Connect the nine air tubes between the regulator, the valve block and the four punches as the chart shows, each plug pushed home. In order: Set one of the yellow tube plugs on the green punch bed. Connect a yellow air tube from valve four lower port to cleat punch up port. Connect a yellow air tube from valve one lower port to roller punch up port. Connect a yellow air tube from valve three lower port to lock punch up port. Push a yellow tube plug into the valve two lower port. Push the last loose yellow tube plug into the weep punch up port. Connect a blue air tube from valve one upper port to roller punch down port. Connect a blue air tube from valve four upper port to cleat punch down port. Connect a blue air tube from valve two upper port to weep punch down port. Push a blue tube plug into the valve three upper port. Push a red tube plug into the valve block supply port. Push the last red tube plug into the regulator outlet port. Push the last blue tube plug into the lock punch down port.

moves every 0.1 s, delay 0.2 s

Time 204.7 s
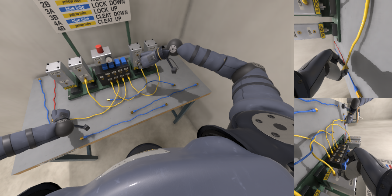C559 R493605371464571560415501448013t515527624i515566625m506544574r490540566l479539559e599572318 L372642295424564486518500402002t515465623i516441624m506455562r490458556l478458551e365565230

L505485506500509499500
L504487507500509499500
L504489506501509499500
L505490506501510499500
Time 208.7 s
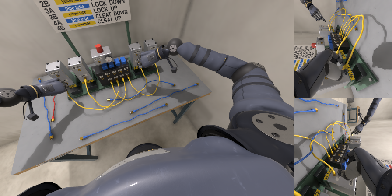C559 R493604371464571560415501448013t515527624i515566625m506544574r490540566l479539559e599572318 L382617334472573563408500460002t515465623i516441624m506455562r490458556l478458551e363551222

hold
hold
L499500500
L498500501499500499500
L498500502497500499500
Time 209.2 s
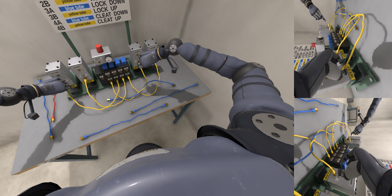C559 R493604371464571560415501448013t515527624i515566625m506544574r490540566l479539559e599572318 L381617334472573563409500460002t515465623i516441624m506455562r490458556l478458551e363551224

L499499502497501499500
L498499502497501499500
L498499502496500498500
L498499503496500498500
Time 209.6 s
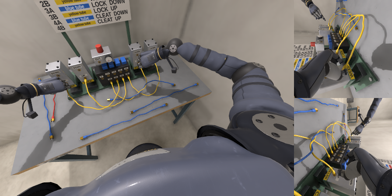C559 R493604371464571560415501448013t515527624i515566625m506544574r490540566l479539559e599572318 L381617335473575561408500460002t515465623i516441624m506455562r490458556l478458551e364551225

L499499502497500499500
L499499502498500499500
hold
L500500500499500500500
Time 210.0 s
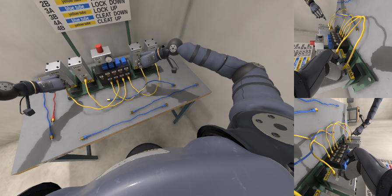C559 R493604371464571560415501448013t515527624i515566625m506544574r490540566l479539559e599572318 L380617336475579557408500460002t515464623i516441624m506455562r490458556l478458551e364550227

L500500500
hold
hold
L500500501t499493498i501508498r500499500
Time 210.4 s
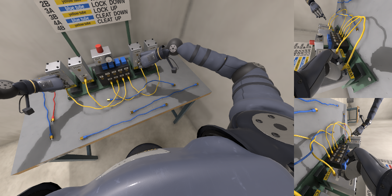C559 R493604371464571560415501448013t515527624i515566625m506544574r490540566l479539559e599572318 L380617336476580555408500460002t515464623i516441624m506455562r490458556l478458551e364550228

L500500502t500492498i502509498
L500500503i502509497
L499500503t500491498i501510497
hold
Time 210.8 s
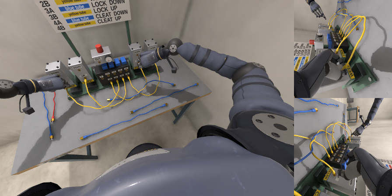C559 R493604371464571560415501448013t515527624i515566625m506544574r490540566l479539559e599572318 L380617337476580555408500460001t515464623i516441625m506455562r490457556l478458551e364550229

L499499502t501489496i502511496
L498499504t501486495i502514495
L498499504t502484494i503517493
L497499504t502481493i503519492
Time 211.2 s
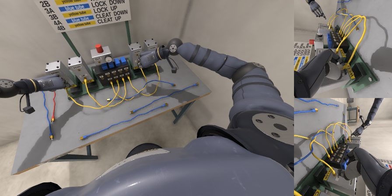C559 R493604371464571560415501448013t515527624i515566625m506544574r490540566l479539559e599572318 L379617338476580555408500460001t515464623i517441624m506455562r490457556l478458551e364550230

L496498505t502479491i504522490
Lt502476490i504524489
L496499504
hold
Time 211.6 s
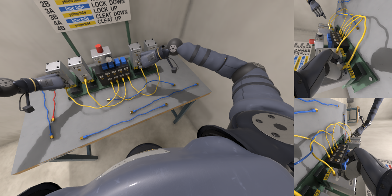C558 R493604371464571560415501448013t515527624i515566625m506544574r490540566l479539559e598572319 L379616338476580555408500461000t516463623i517442624m506455562r490457556l478458551e364551231

hold
L496500505t503473488i505526487
L495500507t503471486i506528485
L494500508i506529485e501498506
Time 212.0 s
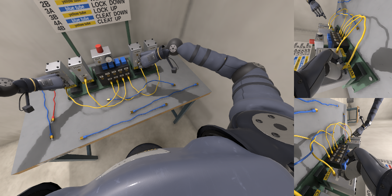C558 R493604371464571560415501448013t515527624i515566625m506544574r490540566l479539559e598572319 L379616338476580555408500461000t515463623i516442624m506455562r490457556l478458551e364551231

L494500509e501498506
Le501499504
hold
L495500505
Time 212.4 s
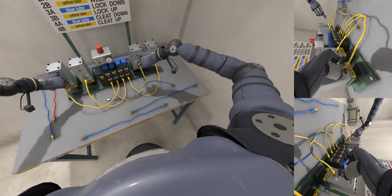C558 R493605371464571561415501448013t515527624i515566625m506544574r490540566l479539559e598572319 L378617340476580555408500461000t516463623i516442624m506455562r490457556l478458551e364551232

hold
Li505528486
L493500507
L492500508t502473487
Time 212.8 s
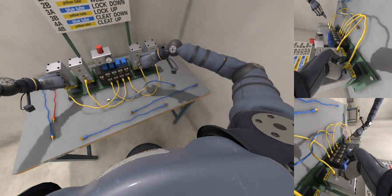C558 R493605371464571561415501448013t515527624i515566625m506544574r490540566l479539559e598572319 L378617340476580555408500461000t516463623i516442624m506455562r490457556l478458551e364551233

L492500509
L492501510
Lt502473487i504528486
L492501509
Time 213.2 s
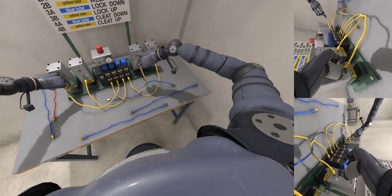C558 R493605371463571561415501448013t515527624i515566625m506544574r490540566l479539559e598572319 L377617341477580555408500461000t517462623i518442624m506455562r490457556l478458551e364551234

hold
hold
L493501507
L494501505
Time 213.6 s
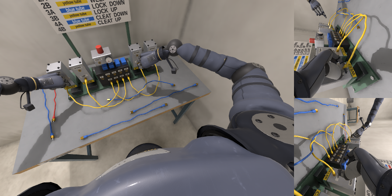C558 R493605371463571561415501448013t515527624i515566625m506544574r490540566l479539559e598572319 L377617341477580555408500461000t518462623i517441624m506455562r490457556l478458551e364551234

L496502503
L498502502
L499502501
L500502499
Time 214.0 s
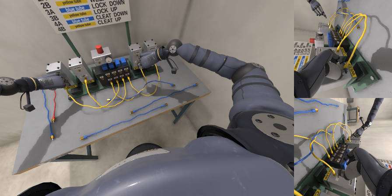C558 R493605371464571560415501448013t515527624i515566625m506544574r490540566l479539559e598572319 L378617340476580555408500461000t518462623i516441624m506455562r490457556l478458551e364551233

L501501498
L502501497
L503501496t502480491i504521491
L504501495t503479491
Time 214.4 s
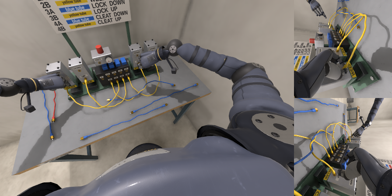C559 R493606371464571560415501448013t515527624i515566625m506544574r490540566l479539559e599572318 L379617339476579556408500460000t516462623i516441624m506455562r490457556l478458551e364551231

Lt503477490i504524489
Lt504474488i505527487
Li504526487
Lt504473488i503527487
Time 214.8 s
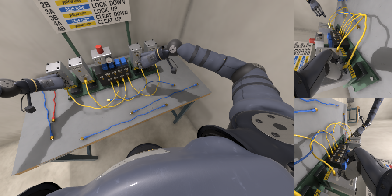C559 R493606371464571560415501448013t515527624i515566625m506544574r490540566l479539559e599572318 L379617338475579556408500460000t516462623i517441625m506455562r490457556l478458551e365551230

Lt505473488
L502500498
L500499501t505474488i504526488
L499499503t505475489i504525489
L497500504t504476490i503524490
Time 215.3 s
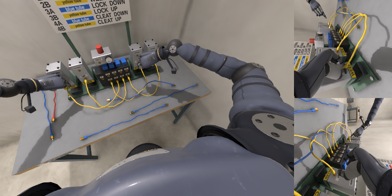C559 R493606371464571560415501448013t515527624i515566625m506544574r490540566l479539559e599572318 L379617339475579556408500460000t516462623i517442625m506455562r490457556l478458551e364551230

L498500502t503479492i503520492
L499501500t503479491i503522490
L500501500t503481492i503520491
Lt503482493i503518492
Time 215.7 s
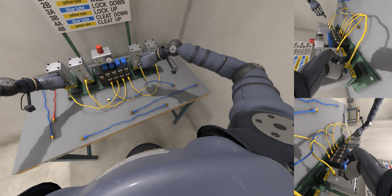C559 R493605371464571560415501448013t515527624i515566625m506544574r490540566l479539559e598572318 L378617339476580555408500461000t517462624i516441625m506455562r490457556l478458551e364551232

L500501499t502483493
Lt503481492i503518492
Lt503479491i503521491
Lt503477490i503523490
Lt501488496i499513495
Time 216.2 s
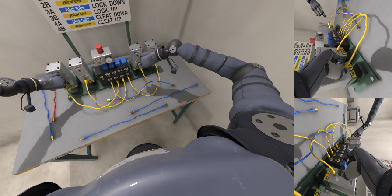C559 R493605371464571560415501448013t515527624i515566625m506544574r490540566l479539559e599572318 L379617339476580556408500460000t518463624i517441625m506455562r490457556l478458551e364551231

L501501499t499500500i498501500
Lt501502500i501498500
Lt501502500i501497500
Lt501503500i500496500
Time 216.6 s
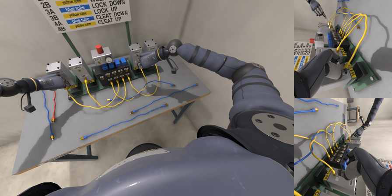C559 R493605371464571560415501448013t515527624i515566625m506544574r490540566l479539559e599572318 L379617339476580556408500460001t517464624i517440625m506455562r490457556l478458551e364551231

Lt500507500i500495500m500500502r500501502l500501501
Lt499507500i499497500m500501506r500500504l501503503
Rt500498500i500502500 Lt498505500i499498500r500501503l500502505
R503500500499502500500 L501496498t498503500i498498500m500500506r500502506l500501503
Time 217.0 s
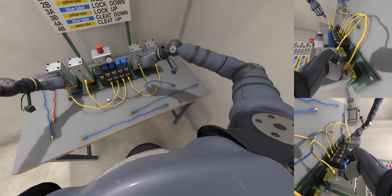C559 R493605371464571560415501448013t515527624i515566625m506544574r490540566l479539559e599572318 L379617339476580555408500460009t517469624i517435625m506455563r490458557l478459552e364551231

R505500499499504501500 L503492495m500500502l500500502
R508500499498507501500 L505487491m500500502r500501505l501500502
R511500499497510501500 L507482488m500500502r500500502e499489487
R513500498497512501500 L508482488500498500500r500500502l500500502
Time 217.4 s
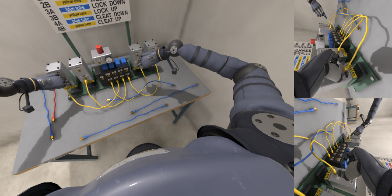C559 R494606371466571561413500451016t515525624i515568625m506544575r490540566l479539559e600572317 L380615338476580555408500460014t516473624i515433625m506456569r490460564l478461556e364550229

R514501497497513501500 L509485490500497500500m500500502l500500502
R513501498497513501500 L512490492500495501500m500500502
R513501499497514500500 L514494496500492501500m500500502l500500502
R513501499497514501500 L516496498501491501500m500500502e501492500
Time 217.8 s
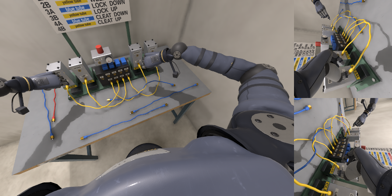C559 R500606370476574563405496468016t515525624i515568625m506544575r490540566l479539559e604570315 L383608333473579555410499457014t515473624i515432625m506456572r490460566l478461558e364546224

R514501499497513501500 L517498499501491502500e501496502
R514500498497513501500 L518498498501490502500e500500502
R513500498497514501500 L518498499501489501500m500500501
R514501498496514501500 L518499499501489501500
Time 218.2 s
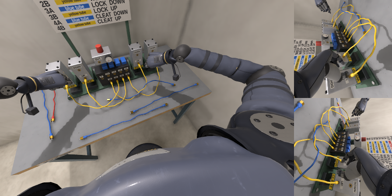C559 R507605370488577563401494488016t515525624i515568625m506544575r490540566l479539559e608570311 L390606332464578552416497446014t515473624i515432625m506457574r490460566l478461560e364542223

R514502499496514501500 L518499500501490502500
R513501500497513501500 L517497500501490502500
R513501501497513500500 L517497500502489502500
R513501500497514500500 L517497500502489502500
